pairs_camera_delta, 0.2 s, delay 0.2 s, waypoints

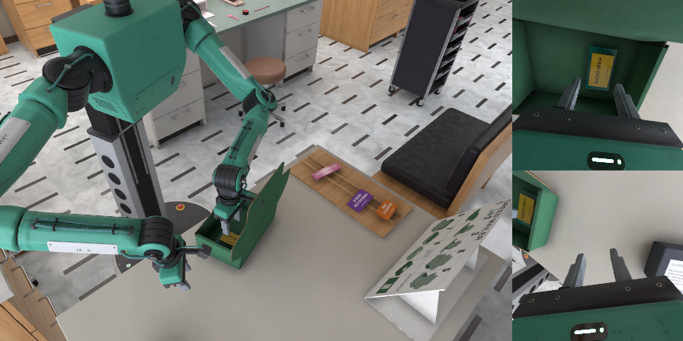R -180 274 927, 16 63 76, 11 75 -65, 40. L -77 172 1161, 0 73 69, -51 59 -63, 56. Base. Camera 1014, 1 -72 -69

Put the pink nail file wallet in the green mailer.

R: position x=+0 y=-1 z=+0 rotation rx=+0.1 ry=+0.1 rz=+0.2 | L: position x=+7 y=-30 z=-7 rotation rx=+0.5 ry=+3.5 rz=+3.6 | base forward=+0 left=+0 turn_left=+0.0
